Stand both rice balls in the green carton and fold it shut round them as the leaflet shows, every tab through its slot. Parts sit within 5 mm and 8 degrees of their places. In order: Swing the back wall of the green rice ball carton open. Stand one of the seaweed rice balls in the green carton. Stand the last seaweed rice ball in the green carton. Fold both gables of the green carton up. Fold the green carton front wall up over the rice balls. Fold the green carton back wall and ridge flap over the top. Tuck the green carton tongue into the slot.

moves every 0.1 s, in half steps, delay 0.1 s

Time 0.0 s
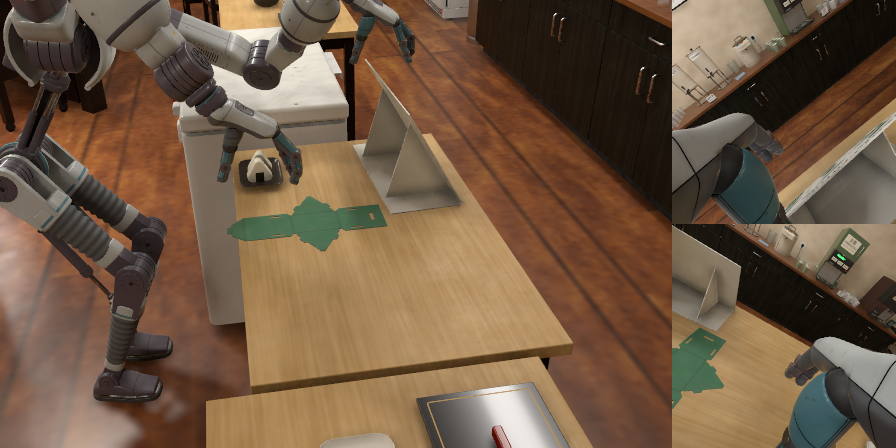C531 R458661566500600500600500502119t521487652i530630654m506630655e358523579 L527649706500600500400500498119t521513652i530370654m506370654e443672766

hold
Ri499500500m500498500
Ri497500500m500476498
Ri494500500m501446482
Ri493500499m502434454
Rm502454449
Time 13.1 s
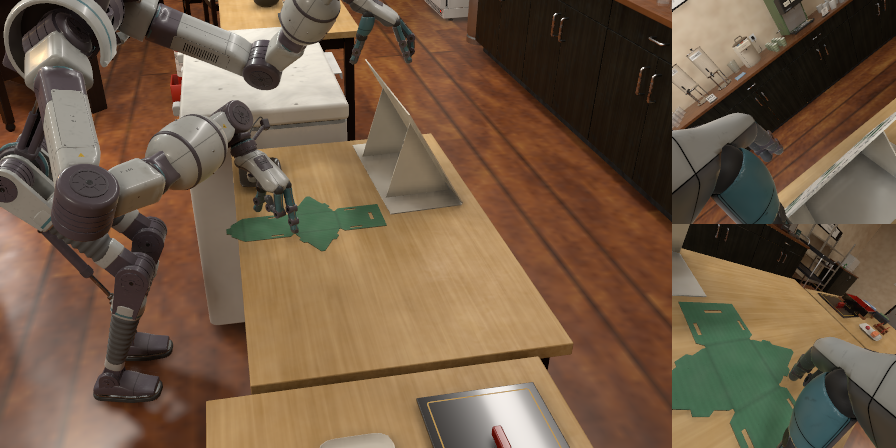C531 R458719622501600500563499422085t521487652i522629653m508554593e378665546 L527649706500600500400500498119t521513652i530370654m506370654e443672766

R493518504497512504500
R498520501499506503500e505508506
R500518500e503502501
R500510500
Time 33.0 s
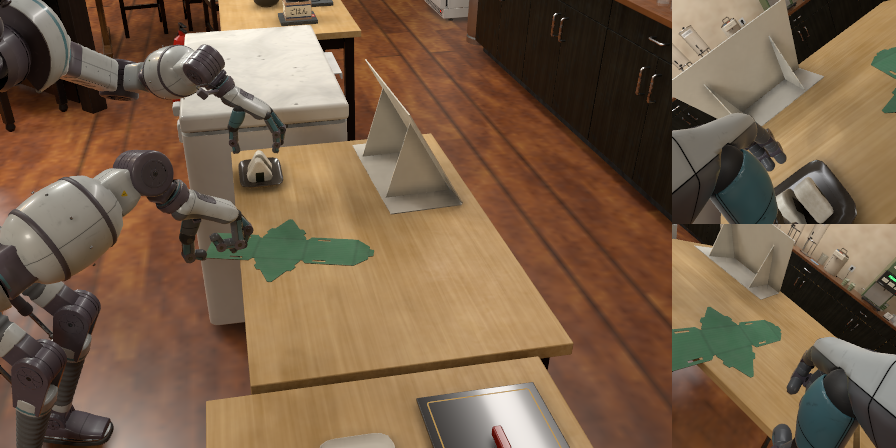C531 R438694541500600500593500538027t524526633i525591635m508554593e336659448 L442702685500600500400500494085t521495653i530390654m506390654e335680760

L503522485500484500500
L504530478502478499500
L504536478502478499500
L503540485502486499500t500498500i500501500
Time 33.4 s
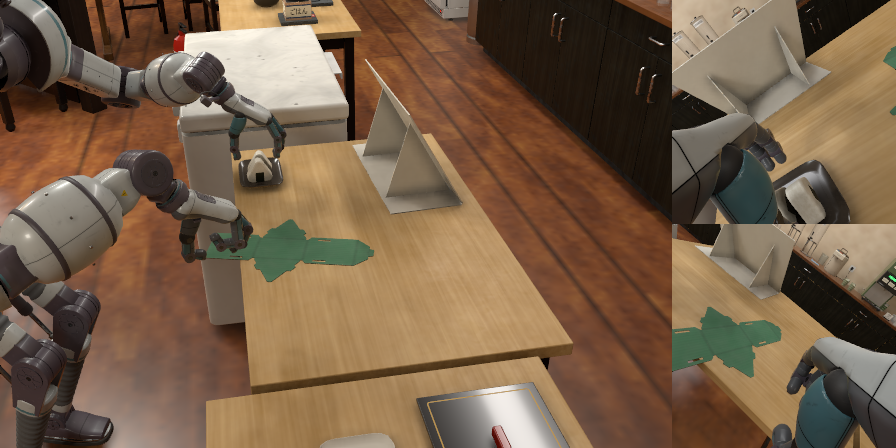C531 R438694541500600500593500538027t524526633i525591635m508554593e336659448 L443707682500600500402500481085t521495653i530390654m506390654e338688754

L503542492t500495500i500505500m500504500
L500540496500498500500i500503500m500501500
L499534498t500492501i500505501m500503500
L497526499t500499500i500501500m500502500
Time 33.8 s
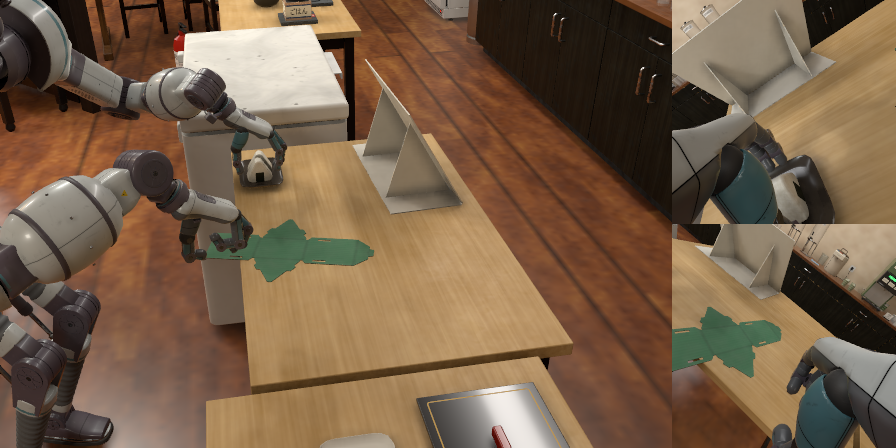C531 R438693541500600500593500538027t524526633i525591635m508554593e336659448 L443715680500600500403500476077t522490653i530393654m506392654e336692751

L498516501t500497500i500503500
Lt500502500i500499500
Li500499500
Lt500498500i500502500m500502500
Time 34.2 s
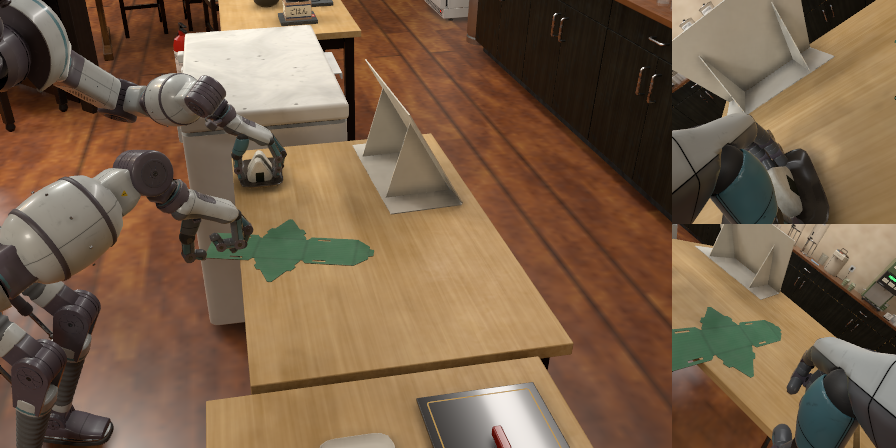C531 R438694541500600500593500538027t524526633i525591635m508554593e336659448 L443718680500600500403500476074t522489653i530395655m506394655e335692751

Lt500494500i500506500m500506500
Lt500491500i500509500m500509500
Lt500501500i500506500m500510500
Lt500501500i500501500m500506500
Lt500496500i500501500m500499500
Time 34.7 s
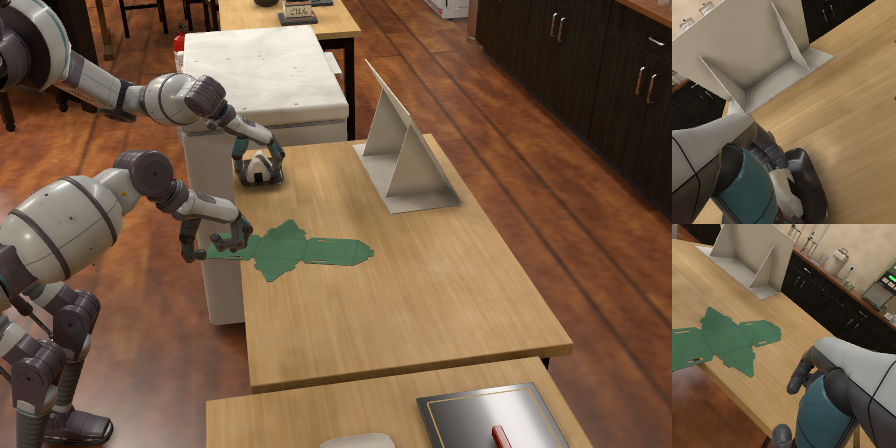C531 R438694541500600500593500538027t524526633i525591635m508554593e336659448 L443718680500600500403500476065t522488653i530402655m506403655e335692751

Lt500488499i500504499m500498499
Lt500485499i500506499m500500499
Lt500488499m500502499
Lt501487499i500508499m500505499
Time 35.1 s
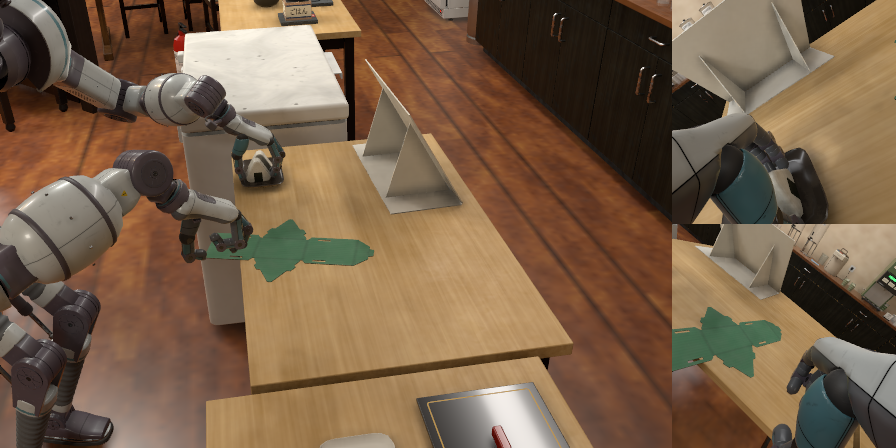C531 R438693541500600500593500538027t524526633i525591635m508554593e336659448 L443718680500600500403500476062t521484653i530403654m506401654e335692751

Li500509499
Lm500505500
hold
L502498499
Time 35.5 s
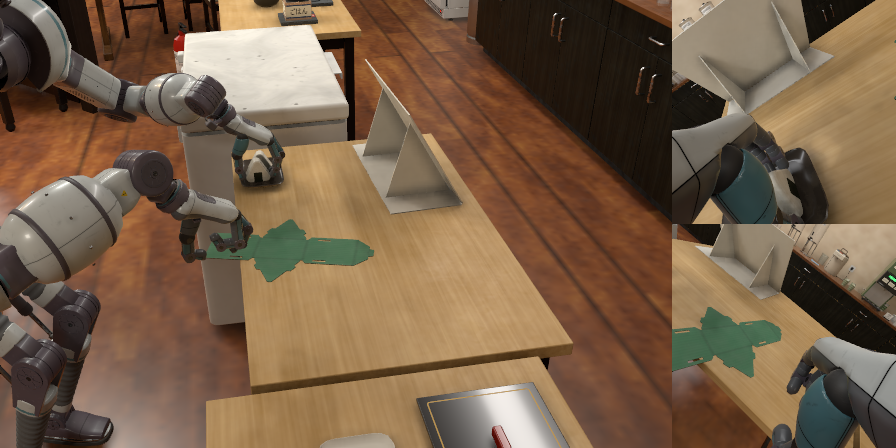C531 R438694541500600500593500538027t524526633i525591635m508554593e336659448 L443718680500600500403500476061t521485653i530404654m506403654e335692751

L503480501
L504458498
L503434487500502500500e537484501
L502428470e554488490
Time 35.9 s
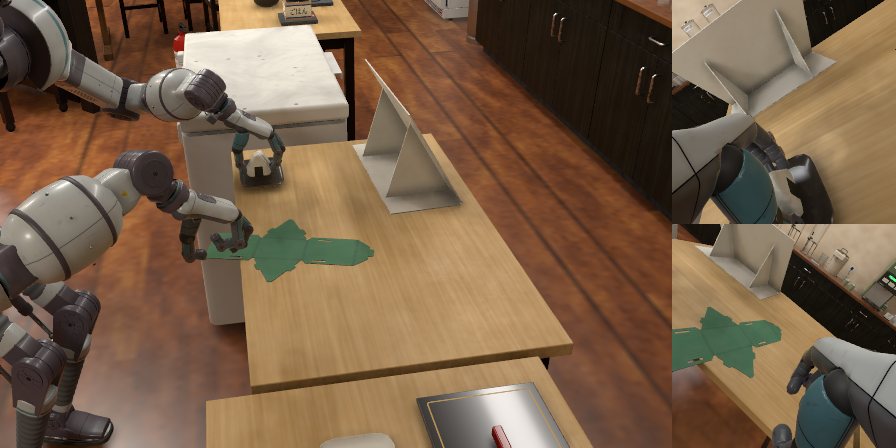C531 R438693541500600500593500538027t524526633i525591635m508554593e336659448 L443710679500600500403500477061t522484653i530404654m506403655e339690751

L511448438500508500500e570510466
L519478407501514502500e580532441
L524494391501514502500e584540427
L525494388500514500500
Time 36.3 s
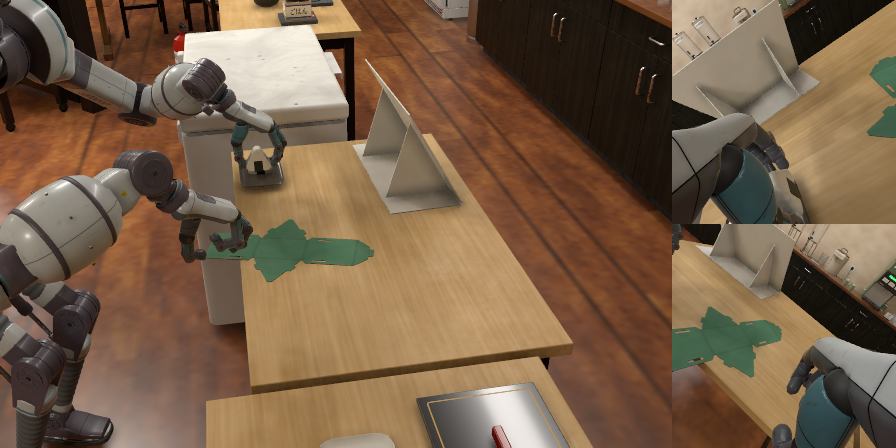C531 R438693541500600500593500538027t524526633i525591635m508554593e336659448 L447703662500600500401500484061t522484653i530404654m506403655e356695741

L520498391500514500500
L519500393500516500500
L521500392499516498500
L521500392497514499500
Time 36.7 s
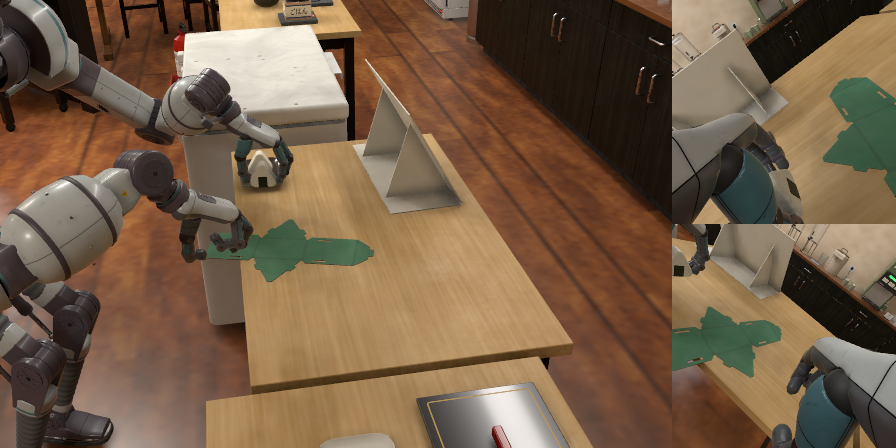C531 R438693541500600500593500538027t524526633i525591635m508554593e336659448 L452703639500600501400500495048t522476653i530409654m506405654e371701724

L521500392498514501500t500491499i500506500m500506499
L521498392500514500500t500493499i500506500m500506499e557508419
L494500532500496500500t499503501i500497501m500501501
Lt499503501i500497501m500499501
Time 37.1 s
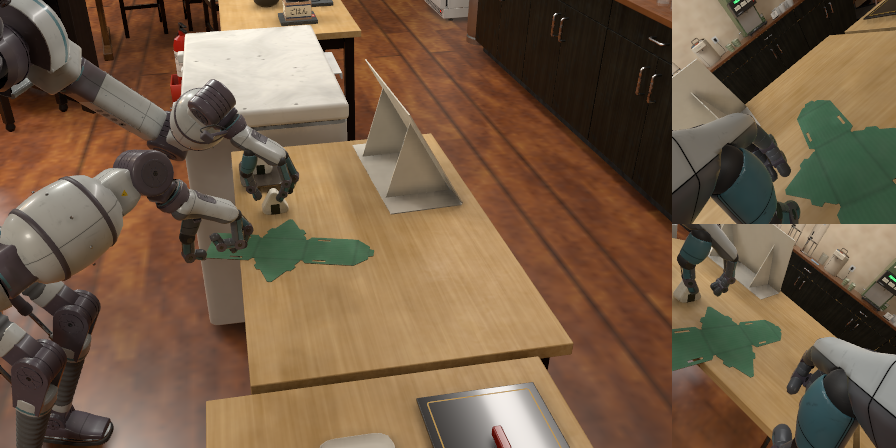C531 R438694540500600500593500538027t524526633i525591635m508554593e336659448 L455703625499600502400499501036t522469652i530414654m506411654e378703713

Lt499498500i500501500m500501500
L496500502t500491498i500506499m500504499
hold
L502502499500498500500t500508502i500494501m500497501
